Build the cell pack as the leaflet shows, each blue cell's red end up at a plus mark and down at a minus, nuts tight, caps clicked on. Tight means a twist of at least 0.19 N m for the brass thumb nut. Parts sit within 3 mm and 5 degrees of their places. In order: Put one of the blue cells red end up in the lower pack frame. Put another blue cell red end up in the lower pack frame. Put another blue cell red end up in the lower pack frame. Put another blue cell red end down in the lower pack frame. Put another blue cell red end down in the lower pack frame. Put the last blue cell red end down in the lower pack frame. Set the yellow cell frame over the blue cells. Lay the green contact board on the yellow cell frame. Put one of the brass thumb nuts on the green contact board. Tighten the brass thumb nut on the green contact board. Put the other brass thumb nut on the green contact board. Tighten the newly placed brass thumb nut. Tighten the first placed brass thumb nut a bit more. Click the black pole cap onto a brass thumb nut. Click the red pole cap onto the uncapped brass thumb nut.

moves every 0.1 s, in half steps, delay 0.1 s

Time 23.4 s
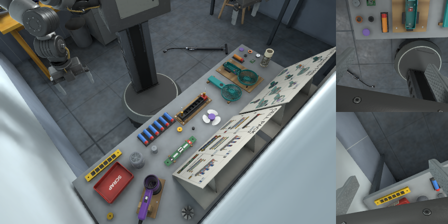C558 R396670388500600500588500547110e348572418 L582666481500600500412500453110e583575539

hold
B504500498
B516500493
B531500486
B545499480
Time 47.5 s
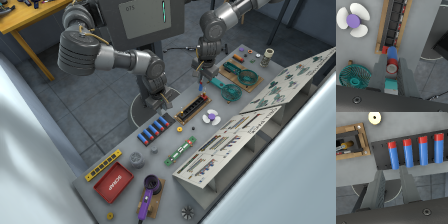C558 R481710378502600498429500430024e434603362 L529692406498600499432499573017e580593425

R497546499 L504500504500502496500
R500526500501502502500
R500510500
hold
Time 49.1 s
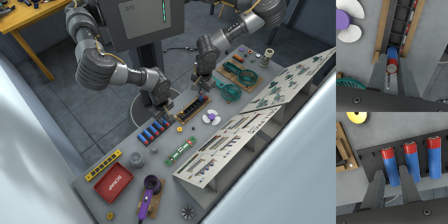C558 R480729378499600500427499432024e438618361 L529717406500600499432501573017e578612416

R500520500 L499518498
R499510498 L500508500
hold
hold
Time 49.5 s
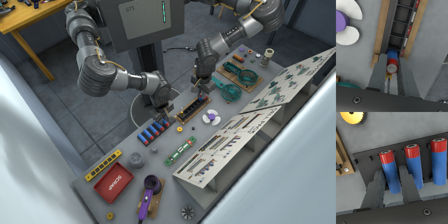C558 R480732378499600500427499432024e437623360 L529719406500600499432501573017e578614416

hold
R500500500500500500476 L500504500500500500515
L500504500500500500511
R500498500
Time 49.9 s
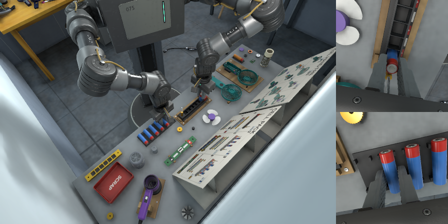C558 R480732378499600500427499432017e437623360 L529720406500600499432501573030e578615416

hold
L500496500
R500488500 L498478501
R500472500 L498462501
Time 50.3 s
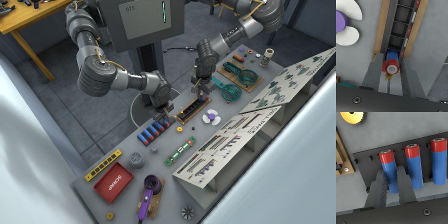C558 R480731378499600500427499432017e437622360 L529719406500600499432501573028e578614416

R500448500 L500452500
R502432499499498498500 L500450500500500500505
R505426497497494495500 L497436495503500505500e509448522
R512434496495488489500 L492426484504500512500e516442532
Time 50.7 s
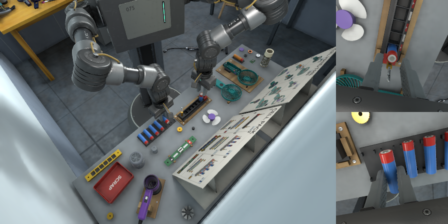C558 R481719378501600499428500430017e435613360 L529708406499600499432500573033e579605419

R516446492492484484500 L486430467505500522500
R522458491490480480500 L480444452505500531497
R524464490489478479500 L478454444506500538500
R525464487489476479500 L476456440506500539500
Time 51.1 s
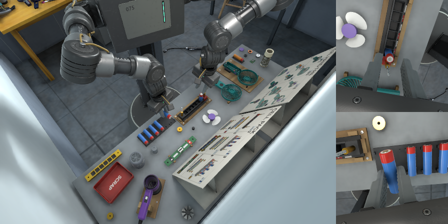C558 R485710376514599493438503422017e429606360 L525696398480598502433485573030e586601426

R524462490488476477500 L475456441507500541500
R522462491488478477500 L475456441507500541500
R522462491488478477500 L475456441507500541500
R524462490489476479500e462488495 L476456440507500541500
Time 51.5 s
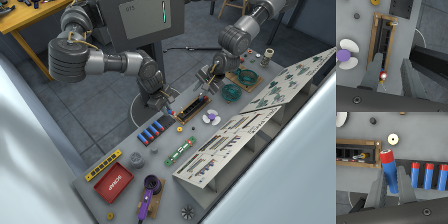C558 R489702374530595489452505413017e422604359 L520687386454589508441463571030e590606428

R524462490489476479500e462490495 L476454440507500541500
R524462490488476477500e459498494 L476454440507500541500
R522462491488478477500e453502492 L476456443506500539500
R522462491488478477500 L472464449505500536500
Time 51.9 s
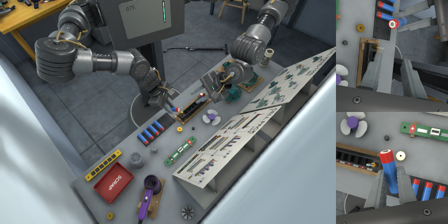C558 R494695372545588488467504406017e414602358 L516679374432572512453445569030e589611426

R523462493489478479500 L466480463503500528500
R521464494490478480500 L461502480503500519500
R516472496492484484500 L463516494
R510482497495490489500 L471516501
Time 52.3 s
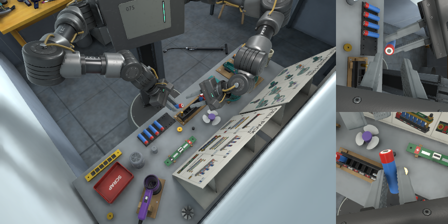C558 R498688370558581489481500402017e406604357 L509677369422562514462437568030e586618422

L486510503
R502496499499498498500 L496504502500498500500
hold
hold
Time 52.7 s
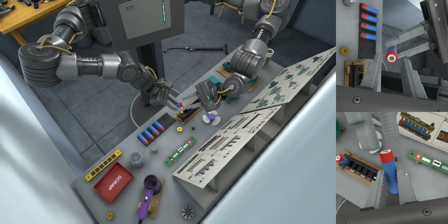C558 R499687370560579489483499401017e405605356 L507679369422561513462437568030e586619422

R498500501
L494504501
L483514502
L473522505
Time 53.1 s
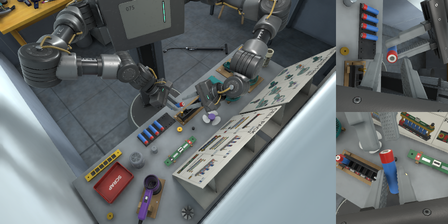C558 R499687370560579489483500401017e405605356 L506680369422561513462437568030e586620421

L470524504
L475518504
hold
hold
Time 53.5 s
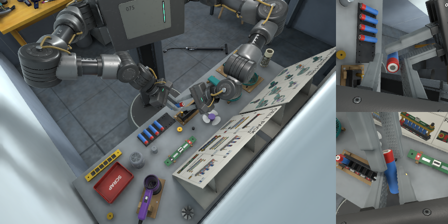C558 R499687370560579489483500401017e405605356 L501683370422562513462437567030e584623419

hold
L500500500498500501470
L500500500
hold
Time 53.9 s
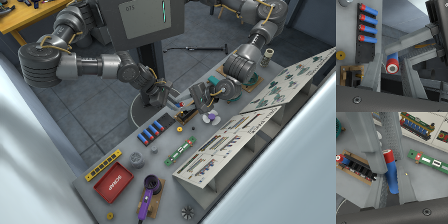C558 R499687370560579489483500401017e405605356 L501683370422561513462437568020e585624420

hold
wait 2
R501500502500500500515
R501500502500500500513
hold
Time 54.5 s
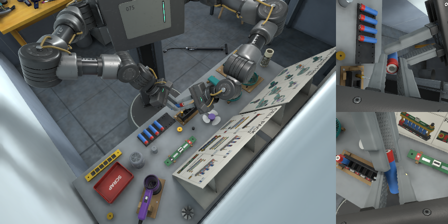C558 R499687370560579489483500402020e405605356 L501683370422561513462437568017e585624420

hold
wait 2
R494492501 L505494502
R483480502 L518488500501500497500
R470476504502504504494 L529486508500500491500e505462511
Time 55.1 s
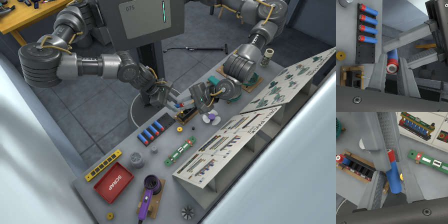C558 R498686371560579489483500402030e404604357 L502683370422561513462437568017e585623420

R462482506505510509500 L534492519496500479500e507448514
R460500505508518516500 L533504535494502470500e508446516
R463522503512524523500 L529514544494500462500
R469542500516528528500 L526522547494500458500
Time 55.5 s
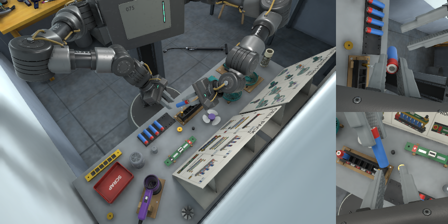C558 R491684371553584488475502403024e404598358 L508682374432573511453446570017e587613423

R470548499514528529500 L524524548494500456500
R468548498514528529500 L523522546494502456500
R467544501514528527500e548496507 L523520549494502458500
R467544501514530529500 L523520549493500459500
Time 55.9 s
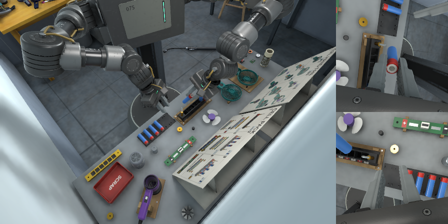C558 R485693371535593489456505410024e413597359 L513687384456589507440464572017e584604423

R470546502514530529500 L524520548492500457500
R470546502514530529500 L524520548493500459500
R470546502514528527500 L523518546494500458500e447458480
R470548502513526525500 L520514539494500462500e449464479
